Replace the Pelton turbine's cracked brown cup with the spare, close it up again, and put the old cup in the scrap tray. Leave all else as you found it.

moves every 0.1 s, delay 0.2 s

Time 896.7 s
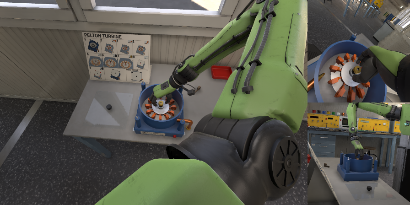C557 R510641339502600503402503482040t515520624i523574625m506574625r490540566e569530335 E463557

R500500499502484498500
R499500499502484498500
R500500500501484498500
R500500500501485498500
R500500500501486498500
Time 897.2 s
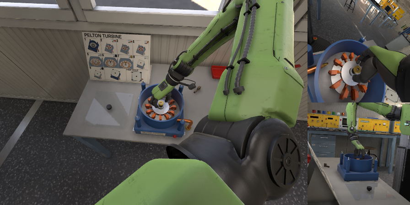C557 R510641339505600508411508454040t515520624i523574625m506574625r490540566e558526339 E463557

R500500500500486498500
R500500499499486499500
R499500499499487499500
R499500500500491499500
R500500500500495499500
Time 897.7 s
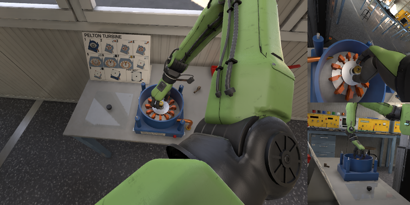C557 R510641339505599509427510433040t515520624i523574625m506574625r490540566e549524341 E463557

hold
R500499500500500500500
Rt500505500i500496500m500495500
R500500499
Ri500496500m500495500
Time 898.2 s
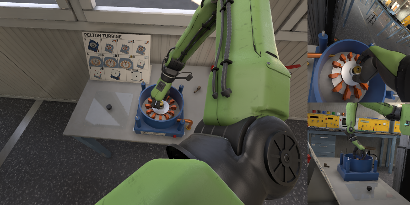C557 R510641340505599509431510428040t515520624i523574625m506574625r490540566e547524341 E463557

Rt499504500i500496500m500495500
Rm500495500
Rt500503500i500496500m500495500
Rt500504500i500497500m500495500
Rt500504500i500496500m500499500
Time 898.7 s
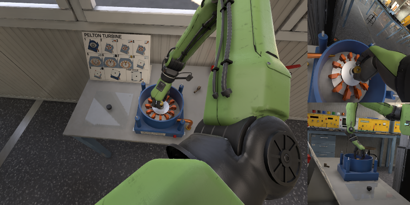C557 R510641339505599509431510428025t515526624i523568625m506566625r490540566e547524341 E463557

Rt500499500i500496500
Ri500496500
R500500500500503500500i500496501
R500499500501508500500t501509498i500498499m500495498
R500499501501512501500t501515496i499496498m499492497r500500497
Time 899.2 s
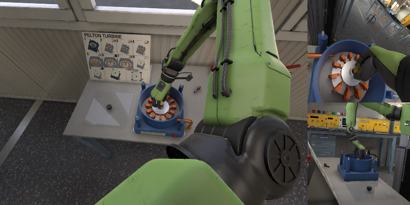C557 R510641339505599509430510429022t515527624i524563626m506565626r490540566e548524341 E463557

R501500501501513502500i499496498
R500500500500514502500t501514497i499494498m499491497r500500497
R500499500500514501500t502513497r500500497
R500499500499515501500i499493498
R500499501499516502500r500500497
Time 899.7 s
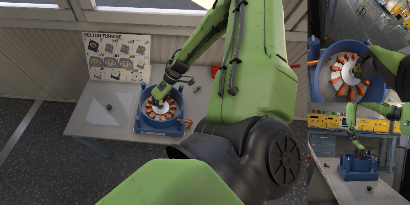C557 R510641339505599509415509448018t514531624i524563625m506564626r490540562e556526339 E463557

R500500501499516503500
R500500500499516503500r500501497
R500500500498516502500t501513496m500491496
R500500500497517502500t501512497r500501498
R500501501497517502500r500501498
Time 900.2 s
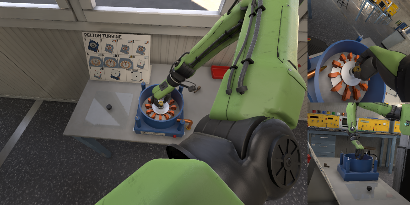C557 R510641339503600505403504474018t515531624i524563625m505564626r490541558e567529336 E463557

R500501501497517503500m500492497
R500501501497517503500
R500502501497518502500t502515495i498493497m500491496r499501500
R499502500499518501500t502517494i498492497
R499502500502518499500t502519494i498491497m500490496
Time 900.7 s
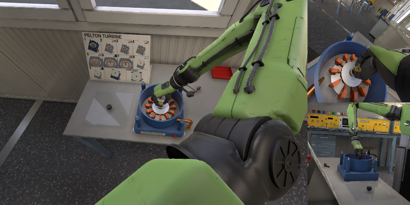C557 R509641340500600499400500506017t515531624i524562625m506563625r490542556e576534332 E463557

R500502500503518499500
R500500500502518499500i499492498
R501499500500518500500
R501499501498517500500
R501499501497517501500
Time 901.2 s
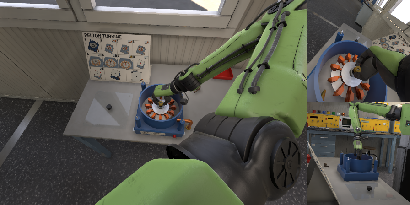C557 R509641340501600501406500535017t514530624i524562625m506563625r489543556e580537330 E463557

R500499502496517500500t502512496i498494498m500493497
R500499502496517499500
R499499502496517497500t501514495i498492497m500492496
R499499501497517496500t500517495i498491497m500491496
R499499501499516495500t500519494i498490497m500490496
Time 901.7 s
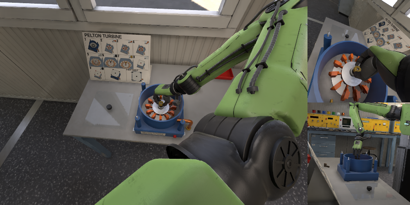C557 R509641340501600493424505565018t516531624i523563625m506563625r489543556e576534332 E463557

R499499500501515496500
R499499500502515497500
R499500500503515498500
R499501500503514498500
R499501500504513500500
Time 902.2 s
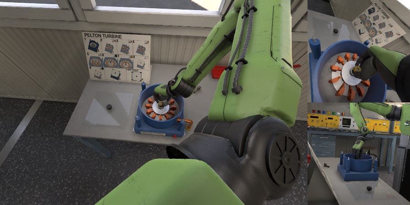C557 R509641340505600493446508584018t516531624i523563625m506563625r489543556e558528339 E463557

R500501500504513501500
R500501500503510501500
hold
R500501500500501500500
hold
